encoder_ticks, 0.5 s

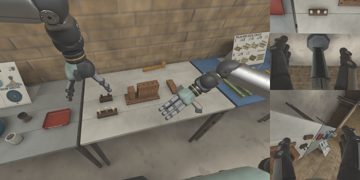R joints 56 75 -59 112 -66 37 1, 420 -224 203, -13 78 -62, -59 44 68, 126, tips 0 -75 145, 23 74 147, 0 74 147, -23 74 147. L joints 135 25 -114 110 -73 36 -98, 473 110 346, 0 0 -100, 0 -100 0, 126, tips 0 76 145, 23 -74 147, 0 -74 147, -23 -74 147. Torso joints 755. Base. Camera 134 -16 682, 68 -12 -73, -17 -99 0
2685,2900,1375,3319,1298,2474,2064,126,0,-75,145,23,74,147,0,74,147,-23,74,147,3583,2337,745,3302,1218,2460,928,126,0,76,145,23,-74,147,0,-74,147,-23,-74,147,755,0,0,2048

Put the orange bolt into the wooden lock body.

2930,2767,1144,3303,1290,2379,1987,126,0,-75,145,23,74,147,0,74,147,-23,74,147,3585,2336,747,3301,1217,2463,928,126,0,76,145,23,-74,147,0,-74,147,-23,-74,147,753,0,0,2048
